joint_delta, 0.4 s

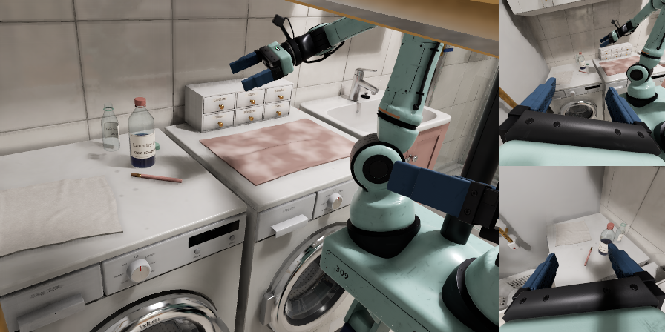R joints 48 -29 -45 123 60 59 60, 86 -538 306, 85 -31 -42, -28 -95 13, 94. L joints 0 -1 -8 106 56 92 49, 304 97 395, -6 -98 -20, -93 13 -33, 94. Torso joints 340. Camera 660 251 582, -55 -69 -48, -81 58 9

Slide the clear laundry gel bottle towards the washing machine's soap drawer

R421648499475683366458500 L500501500499500500500500
